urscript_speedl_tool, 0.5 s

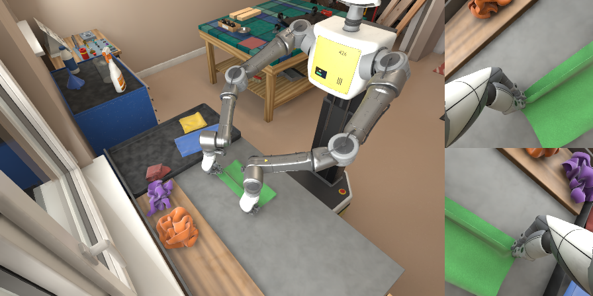R -85 1029 841, 47 82 34, -65 58 -49, 0, tips 18 45 135, 26 53 135, 6 52 136, -11 52 131. L 77 1028 635, 46 81 35, 66 -58 48, 0, tips 18 -46 135, 27 -55 136, 7 -54 136, -11 -51 132. Base. Camera 1061, -5 72 70, 100 7 0

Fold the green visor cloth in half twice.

speedl(in_tool([0.000, 0.004, 0.003, 0.03, 0.00, 0.00]), a=5) # right
rq_move(255) # right
set_thumb([0.000, 0.000, 0.000]) # right
set_index([0.000, 0.000, 0.000]) # right
set_middle([0.000, 0.000, 0.000]) # right
set_ring([0.000, 0.000, 0.000]) # right
speedl(in_tool([-0.001, -0.004, 0.004, -0.01, 0.00, 0.00]), a=5) # left
rq_move(255) # left
set_thumb([0.000, 0.000, 0.000]) # left
set_index([0.000, 0.000, 0.000]) # left
set_middle([0.000, 0.000, 0.000]) # left
set_ring([0.000, 0.000, 0.000]) # left
set_base([0.000, 0.000, 0.000])
